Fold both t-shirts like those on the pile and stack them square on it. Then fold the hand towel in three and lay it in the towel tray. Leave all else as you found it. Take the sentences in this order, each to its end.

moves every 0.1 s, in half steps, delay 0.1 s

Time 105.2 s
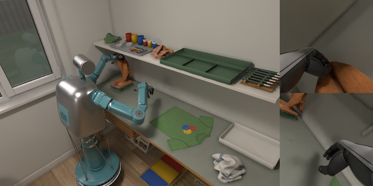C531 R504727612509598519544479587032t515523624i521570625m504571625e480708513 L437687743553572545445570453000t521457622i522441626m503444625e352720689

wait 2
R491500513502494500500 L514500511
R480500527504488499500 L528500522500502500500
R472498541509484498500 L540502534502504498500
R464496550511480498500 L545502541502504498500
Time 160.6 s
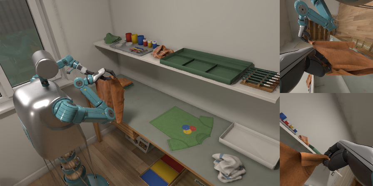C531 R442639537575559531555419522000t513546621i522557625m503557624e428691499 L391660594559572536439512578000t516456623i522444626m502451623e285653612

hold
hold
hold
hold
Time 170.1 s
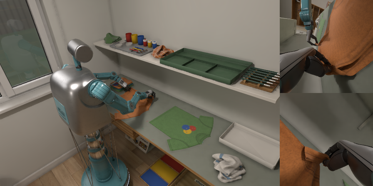C531 R509750636537587533564450558000t513546621i522557625m503557624e458703536 L448751684543585530432509573000t516456623i522444626m502451623e361687649

R500498500
Re503508496 L500498500e495504503
Re505516495 Le490508508
Re505524493 Le486514509
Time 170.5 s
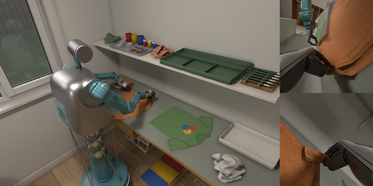C531 R509750636537587533564450558000t513546621i522557625m503557624e459704536 L448751684543585530432509573000t516456623i522444626m502451623e360687649

Re507528493 Le486516511
Re510532492 Le483518515
Re512536492 L500498500e480520517
Re512540492 Le480524517
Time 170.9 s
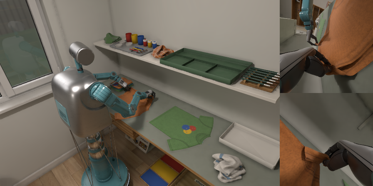C531 R508750636537587533564450558000t513546621i522557625m503557624e460710535 L448751684543585530432508573000t516456623i522444626m502451623e357690652

R502496500e514544492 Le480524519
Re513546494 Le482526521
R500498500e515546497 Le482526519
Re515544499 Le484526517
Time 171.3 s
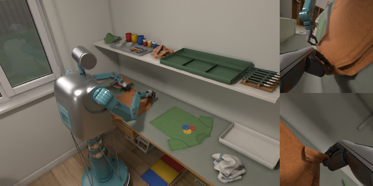C531 R509750636537587533564450558000t513546621i522557625m503557624e463719533 L448751684543585530432508573000t516456623i522444626m502451623e353696656

Re514542501 Le486526518
Re514542501 Le486524518
Re514542503 Le488524518
Re513542505 Le491526517
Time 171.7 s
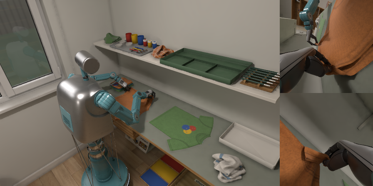C531 R508750636537587533564450558000t513546621i522557625m503557624e466728533 L448751684543585530432508573000t516456623i522444626m502451623e350701659

Re513542507 Le491526517
Re515542507 Le491526517
R500502500e513536507 Le493524515
Re511530506 L500502500e496520511
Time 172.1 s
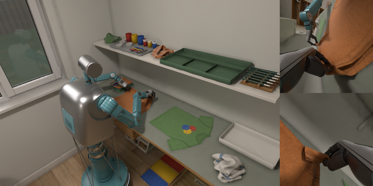C531 R508750636537587533564450558000t513546621i522557625m503557624e469737534 L448751684543585530432508573000t516456623i522444626m502451623e348706663

Re509522506 Le496514509
R500502500e505518505 L500502500e499512506
Re503512505 Le499508504
R500504500
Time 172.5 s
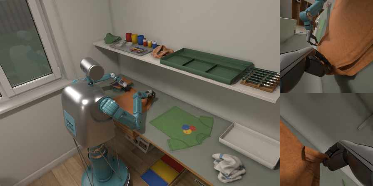C531 R508750636537587533564450558000t513546621i522557625m503557624e471742535 L448751684543585530432508573000t516455623i522444626m502451623e347710665

R500502500
hold
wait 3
R502502500 L502502500
R513504507e520492502 L508504502
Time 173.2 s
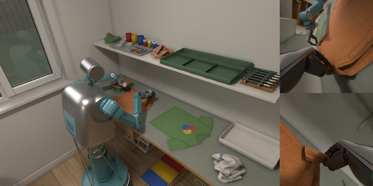C531 R508750636537587533564450558000t513546621i522557625m503557624e471743535 L448751684543585530432509573000t516455623i522444626m502451623e347710665

R528506512498498502500e536480505 L518506501500500502500
R546510517497498504500e535474511 L530510504498502502500
R555510523497496506500 L535512507498502502500
R559514524497496506500 L537518507497502504500
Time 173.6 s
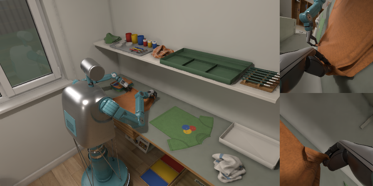C531 R514752638536587532564452560000t513546621i522557625m503557624e476739537 L452752685543586529433509573000t516455623i522444626m502451623e351711665

R561516522497496504500 L542518506
R561516522497496504500 L544516506499500504500
R559514524497498504500 L542514506499500504500
R556512525497498504500 L542512506498502502500
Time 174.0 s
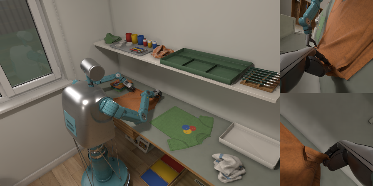C531 R526755643532589531564455563000t513546621i522557625m503557624e481733542 L460756686541587527433508574000t516455623i522444626m502451623e362713664

R554512525497496504500 L540512506498502502500
R547510519497496504500 L536508505498500502500
R534508513 L526508503500500502500
R519504508500500502500 L514504501
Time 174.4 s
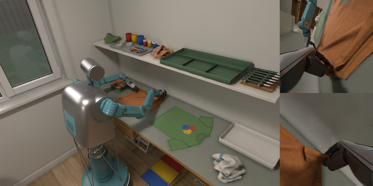C531 R538758648529591529564459565000t513546621i522557625m503557624e483724549 L468758687540588525434509574000t516455623i522444626m502451623e373713662

hold
hold
hold
hold
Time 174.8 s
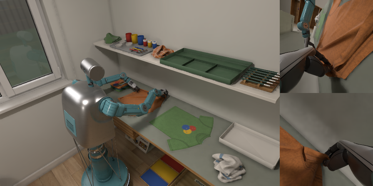C531 R540758649528591529564459565000t513546621i522557625m503557624e483722551 L470759687540588526434508575000t516455623i522444626m502451623e376712661

hold
hold
R500502498 L498502498
hold
hold
R500500500
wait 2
L504500509500496498500
L508500520501492496500
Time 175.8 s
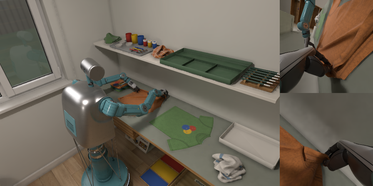C531 R540758649528591529564459565000t513546621i522557625m503557624e483722551 L470759687540588525434508575000t516455623i522444626m502451623e375713661

L515498529502490492500
L519498536502488488500
L521500539504486489500
L523498539504486489500
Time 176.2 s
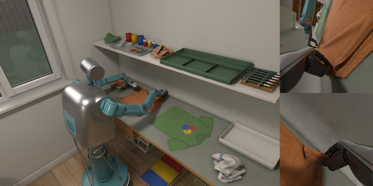C531 R540758649528591529564459565000t513546621i522557625m503557624e483722551 L473759693542586529430511570000t516455623i522444626m502451623e378713660

L520498534504488491500
L513498525502490492500
L508498514
hold
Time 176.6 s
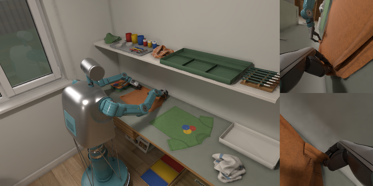C531 R540758649528591529564459565000t513546621i522557625m503557624e483722551 L477758700545582534425515564000t516455623i522444626m502451623e383712659

hold
hold
hold
R496476501500498498500 L498490502
R491448502 L495478503
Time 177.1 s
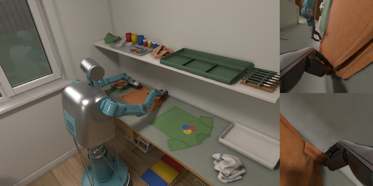C531 R540758649528591529564459565000t513546621i522557625m503557624e483722551 L477758700546582535424515564000t516455622i522444626m502451623e384712658

R484424501503498496500 L493468503500500502500
R476414497505496495500e518498481 L491466504
R471424492505496495500e516500479 L491470504
R469444490505496497500e510506480 L491480504500502502500
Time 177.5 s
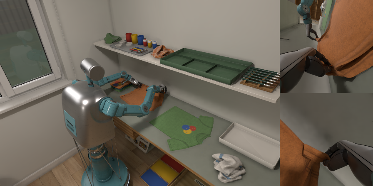C531 R536744649530590532561456566000t513546621i522557625m503557624e486722548 L476752701545582535424515563000t516455622i522444626m502451623e381710660

R460472484505496497500e503520476 L489490502499504504500
R452490476503496496500 L486496499497504504500
R439498466503494496500 L481498494497504504500
R433500458502494498500 L477500491497504504500
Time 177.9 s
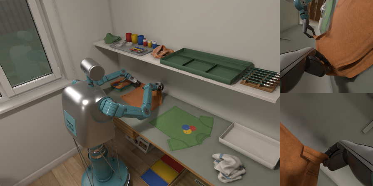C531 R528736646532588535558452566000t513546621i522557625m503557624e487726543 L474749701544584533425514565000t516455622i522444626m502451623e380708662

R431500456502496498500 L477500491497504506500
R437500457502496498500 L481500492497504506500e482494509
R441506458500496500500 L483502491497504504500
R447518459498496502500 L485506491497504504500
